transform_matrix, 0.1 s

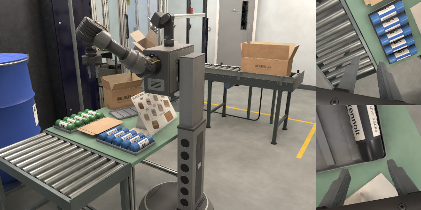R 395 -318 106, 9 -5 -99, -46 -89 0, 62. L 360 367 462, 0 0 -100, -70 -71 0, 30. Base. Camera -799 1568 826, 49 -81 -32, -86 -51 -2
right matrix: 0.885 -0.457 0.094 0.395 -0.454 -0.890 -0.047 -0.318 0.105 -0.001 -0.994 0.106; gripper: 0.062
left matrix: 0.713 -0.702 -0.001 0.360 -0.702 -0.713 -0.001 0.367 0.000 0.001 -1.000 0.462; gripper: 0.030
base: 0.000 0.000 0.000

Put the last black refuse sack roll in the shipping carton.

right matrix: 0.885 -0.457 0.094 0.406 -0.454 -0.890 -0.047 -0.324 0.105 -0.001 -0.994 0.097
left matrix: 0.713 -0.702 -0.001 0.361 -0.702 -0.713 -0.001 0.366 0.000 0.001 -1.000 0.462
